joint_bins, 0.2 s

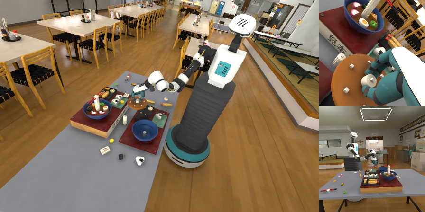R joints 42 13 79 -20 -96 49, 575 -413 945, 0 0 -100, 48 -88 0, 19, tips 16 30 124, 24 63 125, 7 64 126, -10 42 56, -22 42 51. Torso joints 338. Base. Camera 1259 35 1602, -71 -29 -64, -50 85 17

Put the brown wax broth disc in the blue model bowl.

139 110 105 110 137 136 10 128 128 128 128 128 128 128 128 128 128 128 128 128 128 128 128 128 128 128
